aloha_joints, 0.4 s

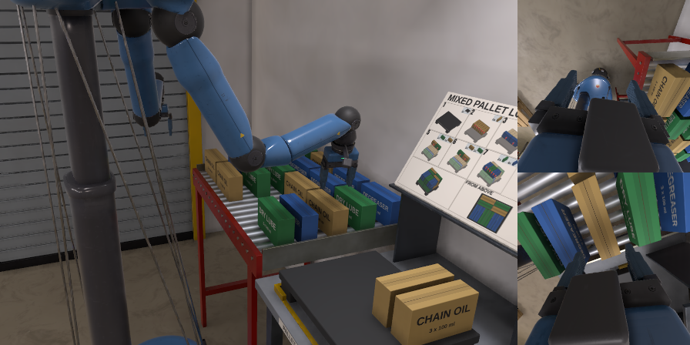R joints 1 22 86 15 -102 -70, 583 -169 183, 9 25 -96, 96 -30 2, 76. L joints 69 21 89 0 -109 1, 252 658 184, 0 0 -100, 94 -34 0, 94. Torso joints 819. Base. Camera -244 -1205 687, 44 83 -34, 88 -47 1
[1.200, 0.361, 1.548, -0.002, -1.909, 0.022, 1.00, 0.021, 0.375, 1.498, 0.264, -1.774, -1.227, 0.81, 0.819, 0.000, 0.000, 0.000]

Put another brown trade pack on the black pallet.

[1.200, 0.360, 1.552, -0.002, -1.911, 0.022, 1.00, -0.078, 0.447, 1.263, 0.261, -1.653, -1.340, 0.81, 0.819, 0.000, 0.000, 0.000]
